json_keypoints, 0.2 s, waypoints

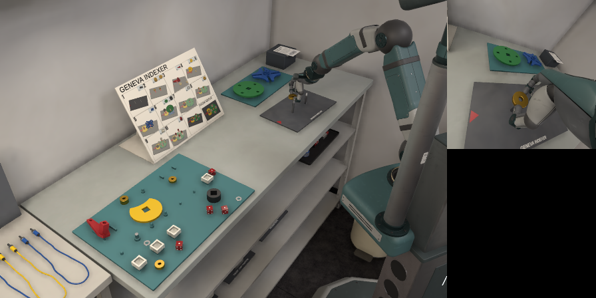R 669 55 85, 3 19 -98, 98 -20 -1, 18, tips 17 25 107, 17 70 107, 6 45 62. Base. Camera -620 891 960, 74 -30 -60, -38 -92 -1
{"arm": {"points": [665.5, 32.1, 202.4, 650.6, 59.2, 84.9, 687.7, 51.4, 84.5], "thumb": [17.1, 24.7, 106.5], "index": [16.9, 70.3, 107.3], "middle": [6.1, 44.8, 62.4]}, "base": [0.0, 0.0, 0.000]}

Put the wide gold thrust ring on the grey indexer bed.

{"arm": {"points": [665.9, 25.5, 191.3, 659.6, 50.7, 73.6, 682.0, 45.9, 73.6], "thumb": [17.8, 31.7, 104.4], "index": [18.0, 63.5, 105.1], "middle": [6.1, 44.8, 62.3]}}
